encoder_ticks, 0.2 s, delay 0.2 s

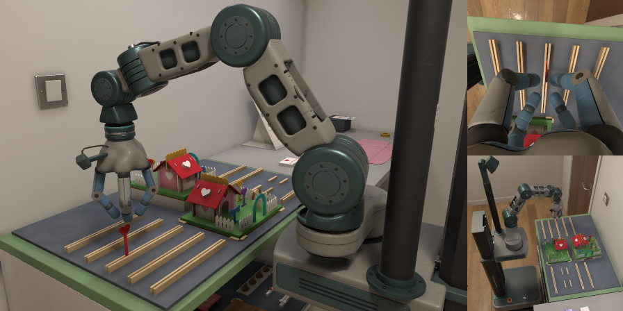R joints -91 79 27 89 1 64 52, 472 250 131, 0 -1 -100, 75 -66 1, 29, tips 0 -24 158, 24 0 158, 0 24 157, -24 0 158. Torso joints 596. Base. Camera -152 761 470, 54 -80 -27, -83 -56 0
1009,2950,2355,3059,2064,2779,2642,29,0,-24,158,24,0,158,0,24,157,-24,0,158,596,0,0,2048

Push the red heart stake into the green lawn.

1005,2948,2398,3082,2050,2710,2698,29,0,-24,158,24,0,158,0,24,158,-24,0,158,596,0,0,2048
